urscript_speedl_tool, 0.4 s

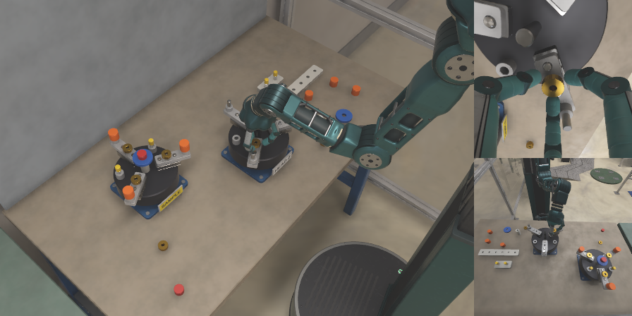R 65 1083 879, 0 100 0, 50 0 -87, 32, tips 0 -25 152, 21 12 152, -21 12 152. Camera 1221, 1 80 60, 100 -1 0

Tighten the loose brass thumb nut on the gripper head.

speedl(in_tool([0.000, -0.001, 0.000, 0.00, 0.01, 0.00]), a=5)
rq_move(209)
set_thumb([0.000, 0.009, 0.000])
set_index([-0.009, -0.005, 0.000])
set_middle([0.009, -0.006, 0.000])
